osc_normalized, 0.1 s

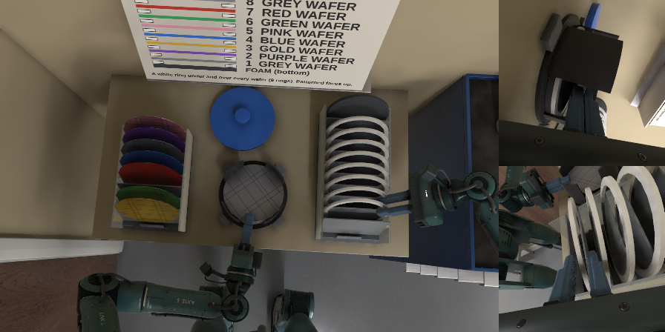R 408 -266 961, -18 79 -59, 95 -1 -31, 16. L 367 35 887, 98 -10 -17, 18 0 98, 0. Base. Camera 309 29 1957, 17 1 -98, 6 -100 0

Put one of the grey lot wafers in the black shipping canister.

[0.000, 0.000, 0.000, 0.000, 0.000, 0.000, 0.71, 0.002, 0.000, -0.003, 0.000, 0.000, 0.000, 0.99, 0.000, 0.000, 0.000]
